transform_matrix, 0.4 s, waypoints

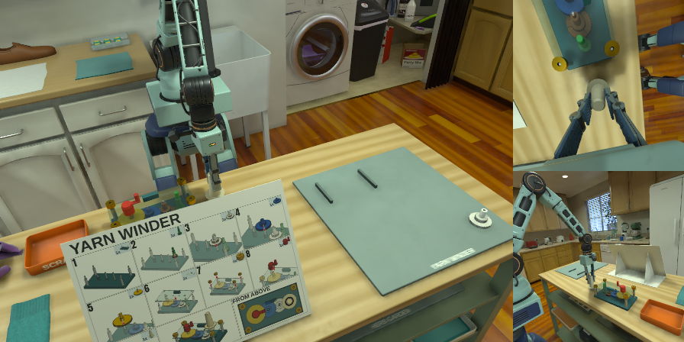R 441 -8 74, 0 0 -100, -100 -8 0, 28. Base. Camera 1272 -154 740, -75 25 -61, 36 93 -6
matrix: 0.078 -0.997 -0.001 0.441 -0.997 -0.078 0.000 -0.008 0.000 0.001 -1.000 0.074; gripper: 0.028
base: 0.000 0.000 0.000

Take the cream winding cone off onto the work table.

matrix: 0.078 -0.997 0.000 0.442 -0.997 -0.078 0.000 -0.008 0.000 0.000 -1.000 0.074; gripper: 0.044
